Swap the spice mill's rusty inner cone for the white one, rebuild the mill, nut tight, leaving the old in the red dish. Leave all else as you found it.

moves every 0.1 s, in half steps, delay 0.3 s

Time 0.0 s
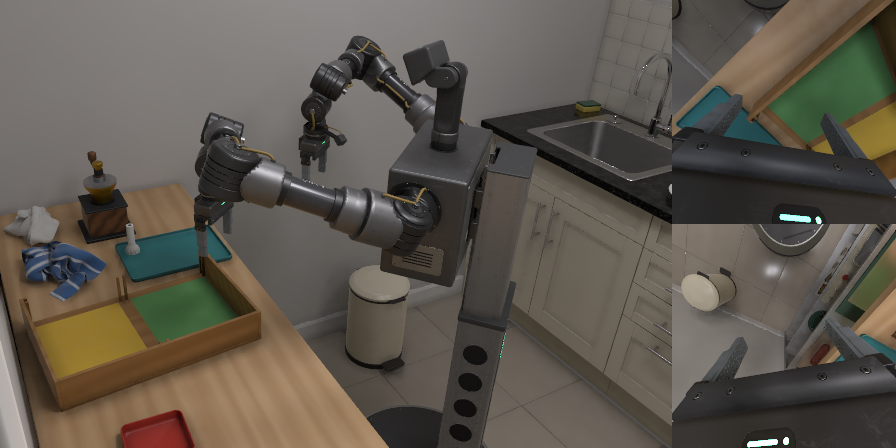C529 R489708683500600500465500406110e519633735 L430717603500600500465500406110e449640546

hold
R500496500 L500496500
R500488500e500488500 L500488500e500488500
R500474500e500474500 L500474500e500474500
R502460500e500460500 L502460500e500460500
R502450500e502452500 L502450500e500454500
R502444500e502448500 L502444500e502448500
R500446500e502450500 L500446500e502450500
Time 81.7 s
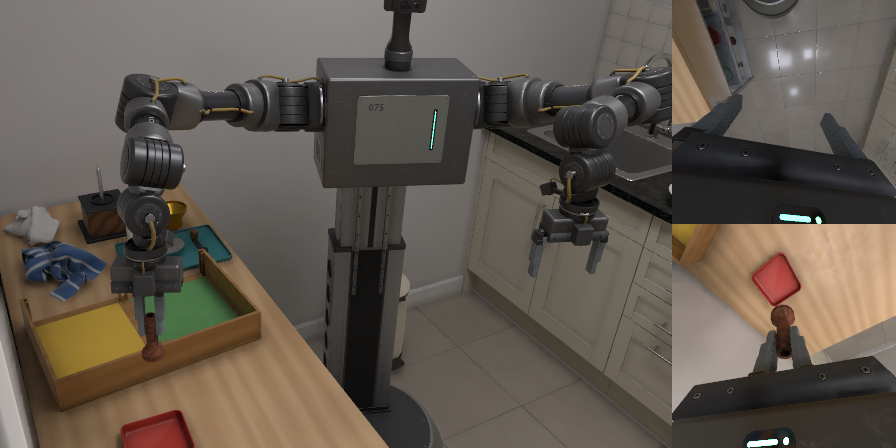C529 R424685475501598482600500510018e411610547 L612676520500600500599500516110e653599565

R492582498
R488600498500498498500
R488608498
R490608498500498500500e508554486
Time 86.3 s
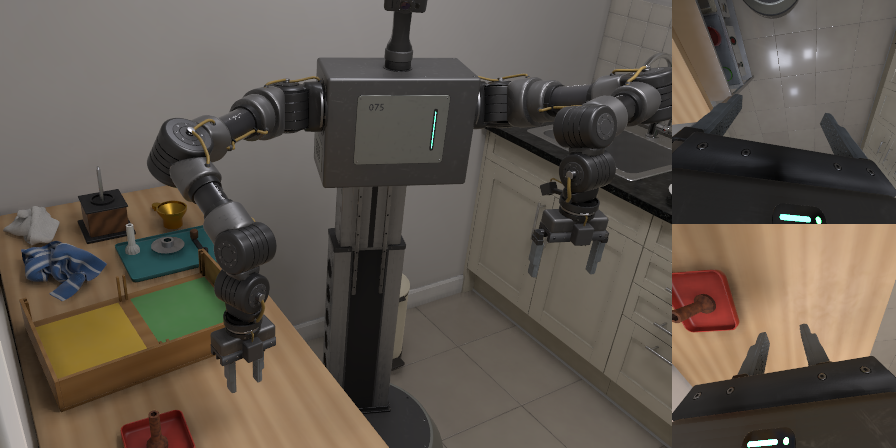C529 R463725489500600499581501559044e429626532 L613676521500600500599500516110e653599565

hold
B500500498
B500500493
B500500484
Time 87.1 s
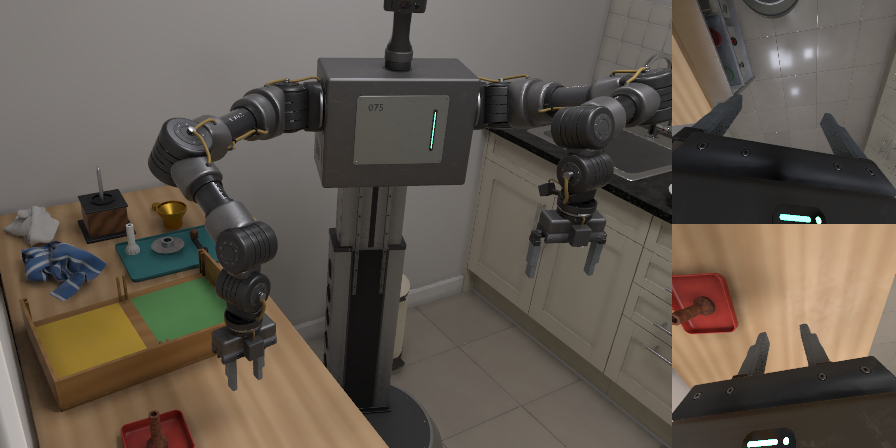C529 R461725490500600500581500558044e428626533 L610676519500600500599500514110e651599562

L498500500 B500500444
B500500438
R498500502 B500500434
L498498500 B500500429
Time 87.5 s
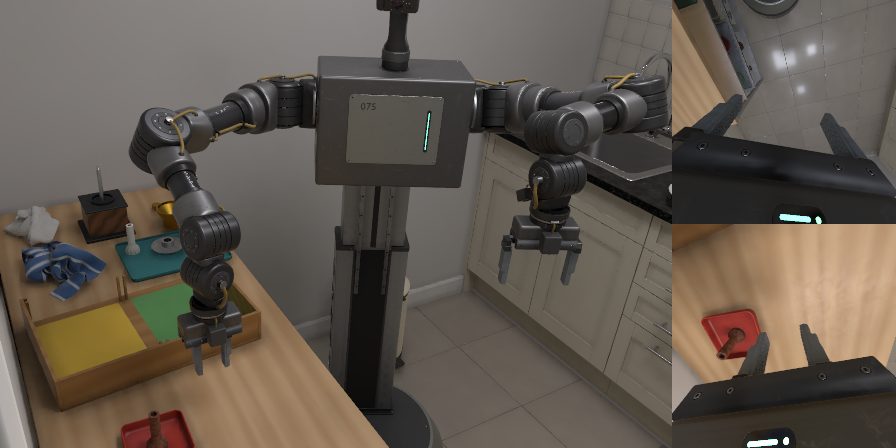C529 R442725501500600500588500548044e415626547 L594676510500600500600500502110e640599549

R498500502 B500500424
L498498502 B500500421
R498500502500502500500 B500500420
B500500418
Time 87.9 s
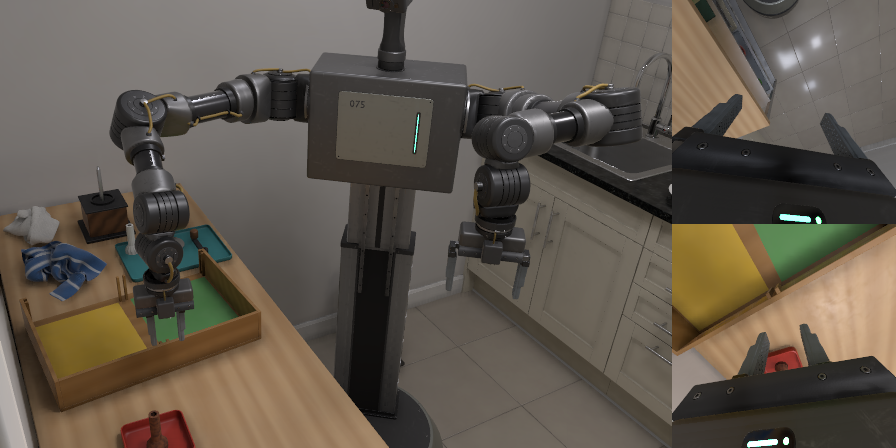C529 R415725522500600500596500530044e398626573 L566676501500600500598500482110e619599529

B500500418
B500500419
B500500420
B500500423
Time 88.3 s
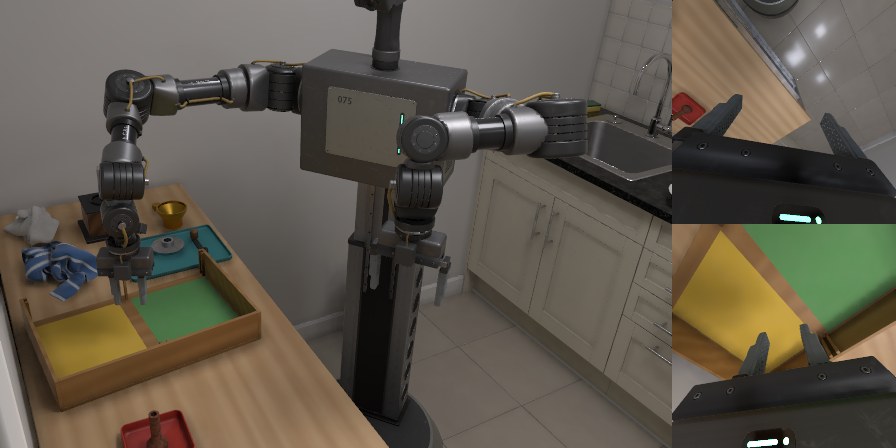C529 R389725554500600500600500505044e385626608 L530676497500600500591500459110e588599512

B500500425
R502498500 B500500430
B500500436
B500500441
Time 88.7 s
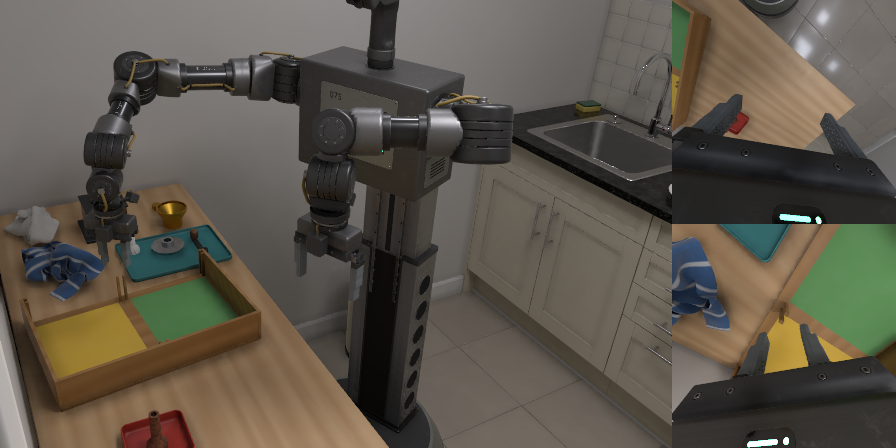C529 R371725592500600500598500480044e380626645 L494676503500600500578500438110e554599503

B500500448
R502500498 B500500453
R502500498 B500500461
L502500498 B500500470
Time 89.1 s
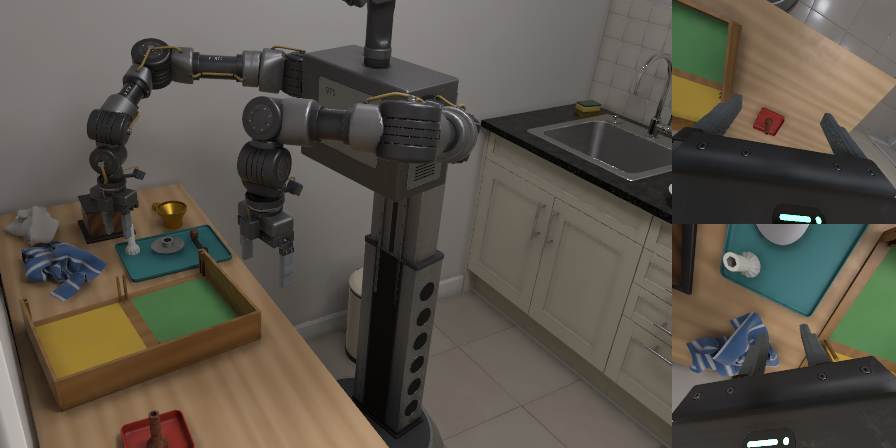C529 R364725625500600500592500461044e384626675 L467676513500600500564500423110e526599501

R500498496 B500500478
R502498496500498500500 L504500496 B500500486
R502498496
L504500498
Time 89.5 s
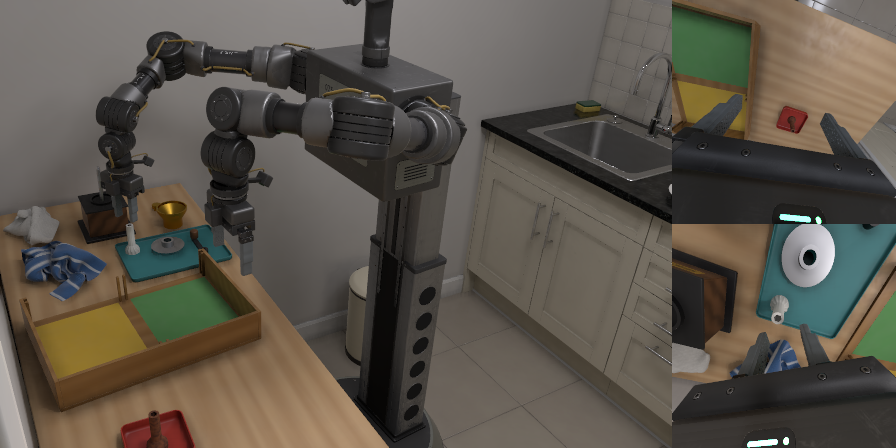C529 R363725646500600500587500450044e389626693 L452676522500600500554500416110e509599503

hold
hold
R500500500
hold
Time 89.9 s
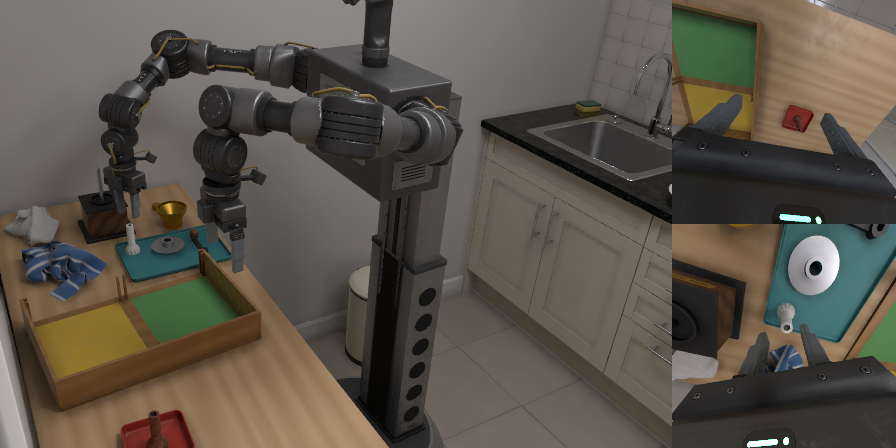C529 R363725650500600500586500449044e390626697 L449676524500600500552500415110e505599504

L500500500
hold
hold
R500512500
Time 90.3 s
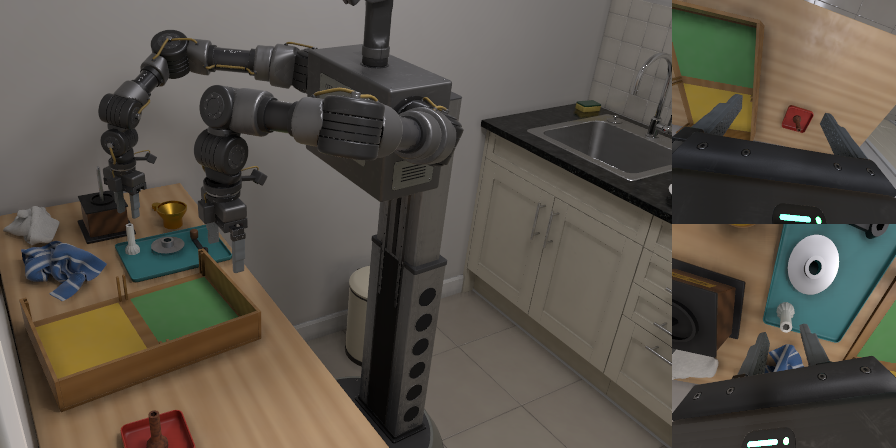C529 R363725650500600500586500449044e390626697 L449676524500600500552500415110e506599504

R500528498
R500546496
R500556494
R500554496
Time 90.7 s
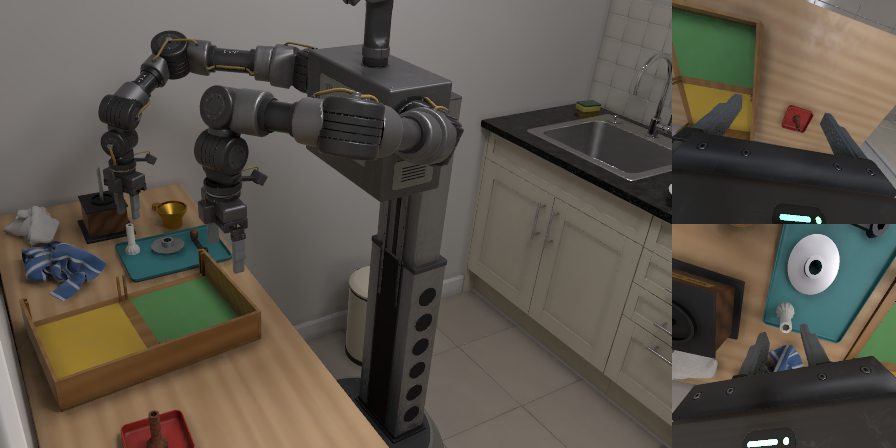C529 R363726649500600500586500449044e390627696 L449676524500600500552500415110e506599504

R500542496
R502532498
R502526500500498502500
R502516500
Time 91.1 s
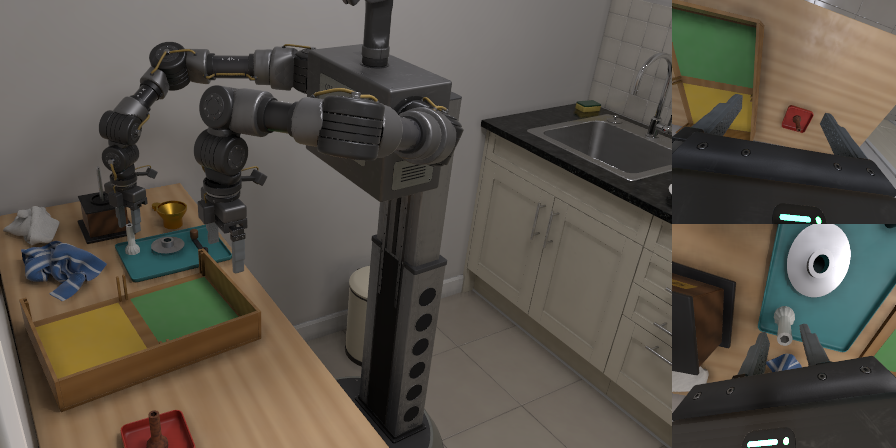C529 R363736648500600500586500449044e390633693 L449676524500600500552500415110e506599504

hold
hold
R500500500500500500460
R500500500500500500460
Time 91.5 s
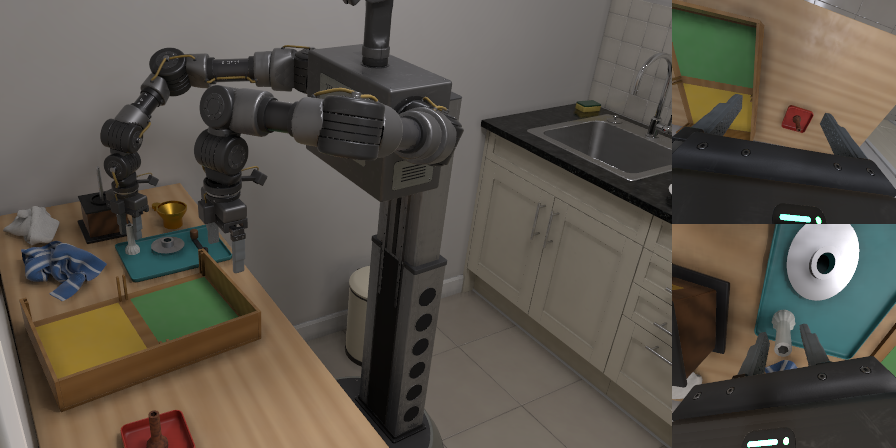C529 R364741648500600500586500450044e390637692 L449676524500600500552500415110e506599504

R500500500500500500460
R500498500500500500467
hold
hold
hold
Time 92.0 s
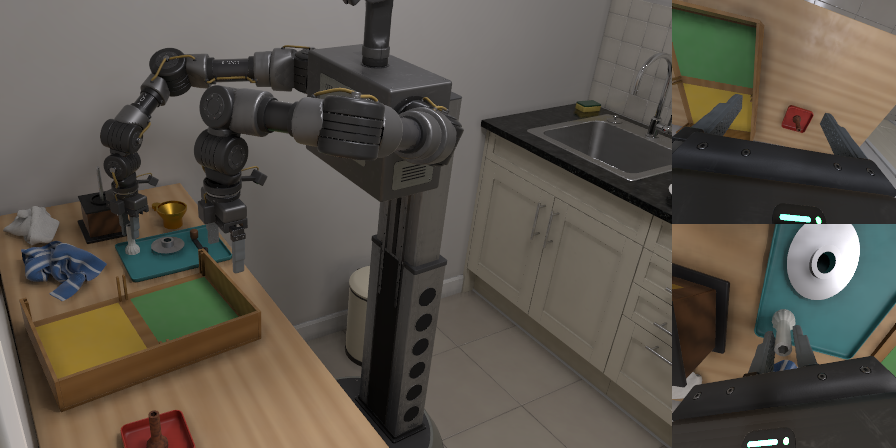C529 R363741648500600500586500450018e390637692 L449676524500600500552500415110e506599504

R500486500
R502466500
R502434500e498452514
R500408502e500434520
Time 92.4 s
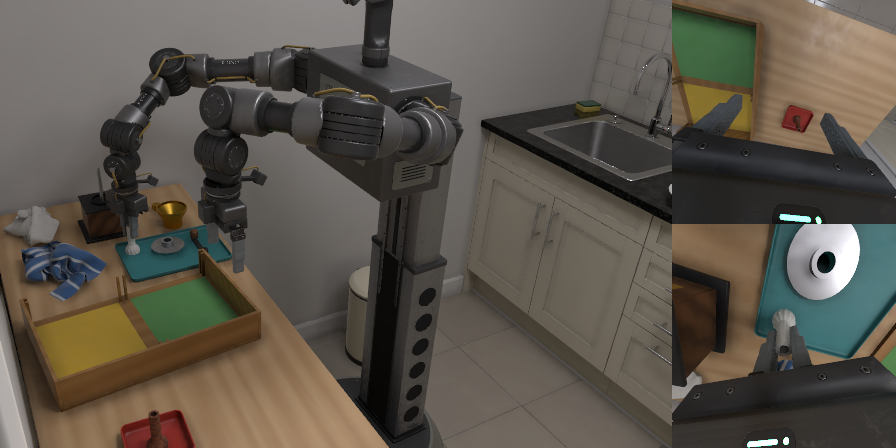C529 R363741648500600500587500450018e390637692 L449676524500600500552500415110e506599504

R498390504
R496384504500496498500
R486388512500488498500
R476392522500478498500
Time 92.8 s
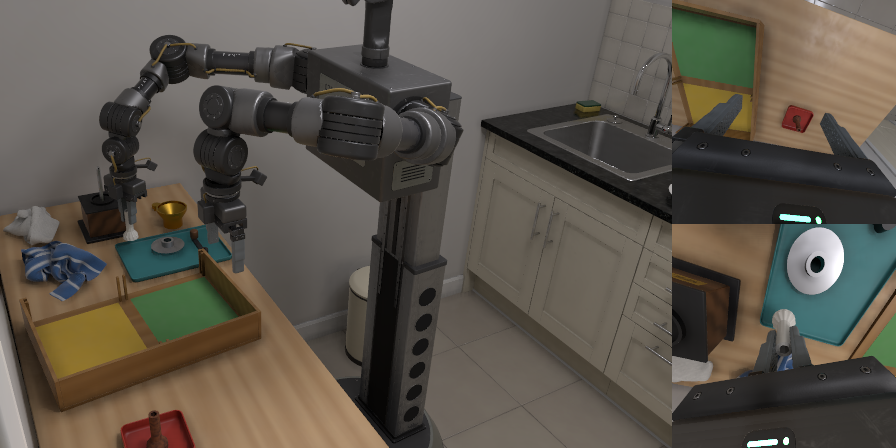C529 R363727648499600500586501450018e390629695 L449676524500600500552500415110e506599504

R468398534500470500500e514434520
R462400546502464500500
R457410554502462500500
R451422559500464500500
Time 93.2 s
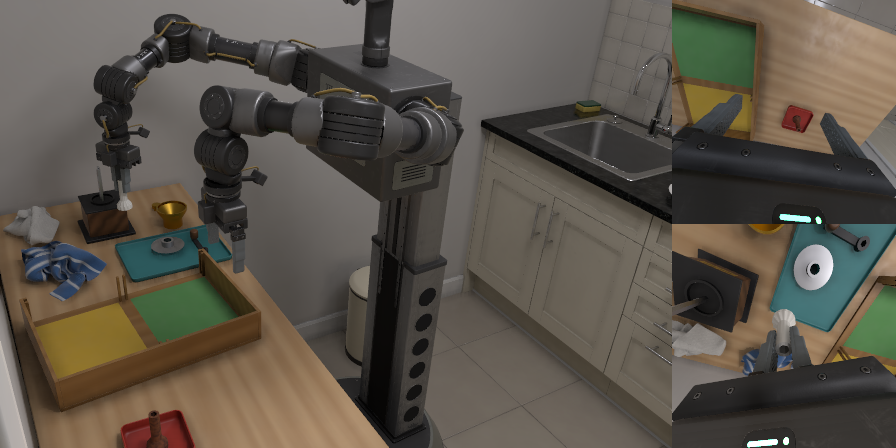C529 R360705651500600499591500459018e391616699 L449676524500600500552500415110e506599504

R441444569500468500500
R433464575500474500500
R429482579502480502500
R435492575502484502500
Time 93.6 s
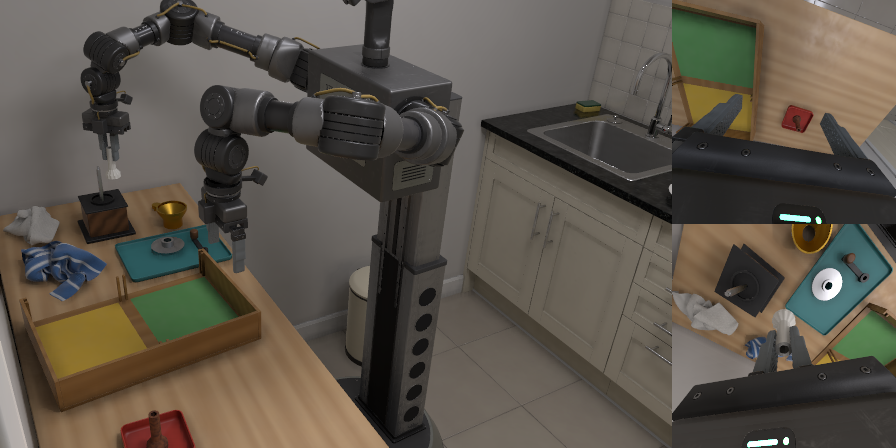C529 R351688662500600499599500483018e394605703 L449676524500600500552500415110e506599504

R455508554502488502500
R474522530
R490526510
R498522502e498506500
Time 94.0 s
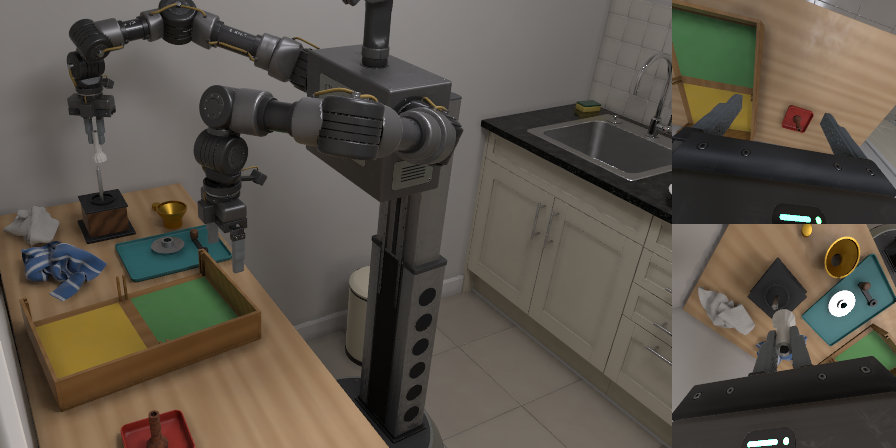C529 R338684677500600499600500496018e394604701 L449676524500600500552500415110e506599504

R500514500500500500500
hold
hold
hold
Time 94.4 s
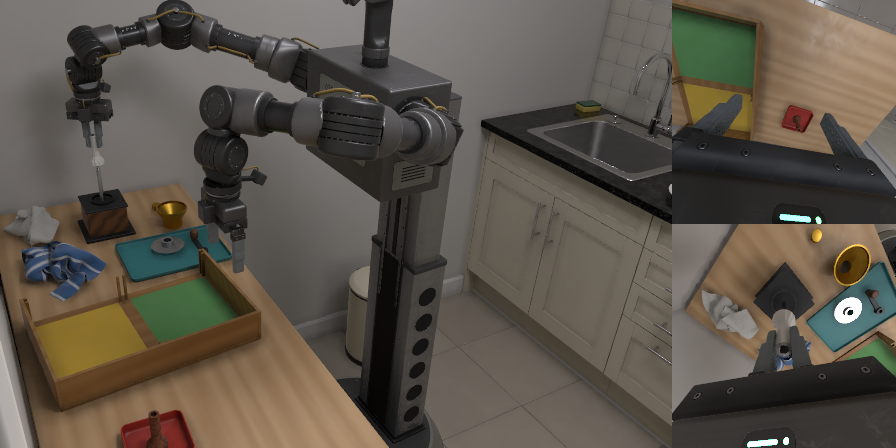C529 R335689679500600500600500498018e393607700 L449676524500600500552500415110e506599504

R502506500
R502512502
R502518502
R502518500
R502518500
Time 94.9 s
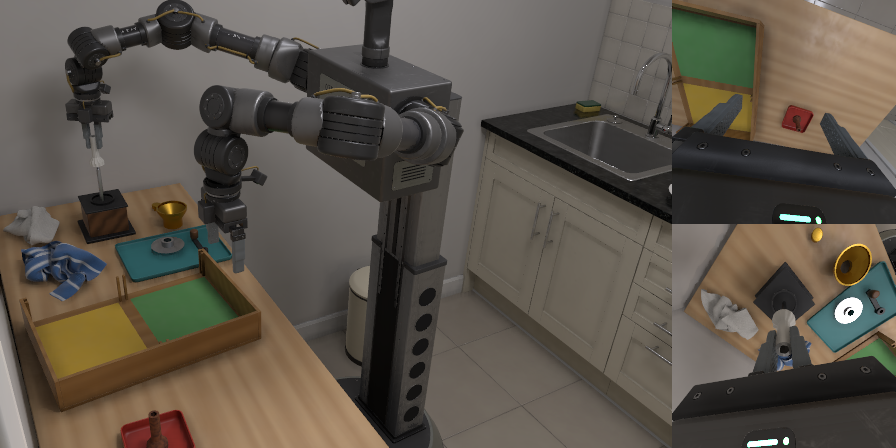C529 R335690679500600500600500498018e393607700 L449676524500600500552500415110e506599504

R500516500
R500510502
R500504500
hold
